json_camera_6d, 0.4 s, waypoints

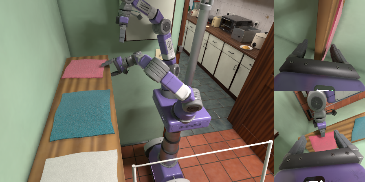R -89 -319 999, -16 85 51, 3 52 -85, 94. L -200 -138 1098, -93 32 20, -38 -73 -57, 77. Camera 1883, 1 -80 -60
{"right": {"position": [-0.089, -0.319, 0.999], "rotation": [0.987, 0.118, 0.105, 0.028, 0.519, -0.854], "gripper": 0.094}, "left": {"position": [-0.200, -0.138, 1.098], "rotation": [0.030, 0.601, -0.799, -0.377, -0.733, -0.566], "gripper": 0.077}}

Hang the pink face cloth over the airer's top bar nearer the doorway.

{"right": {"position": [-0.089, -0.319, 0.999], "rotation": [0.988, 0.118, 0.104, 0.028, 0.519, -0.854], "gripper": 0.094}, "left": {"position": [-0.226, -0.121, 1.104], "rotation": [0.048, 0.598, -0.800, -0.359, -0.737, -0.572], "gripper": 0.077}}
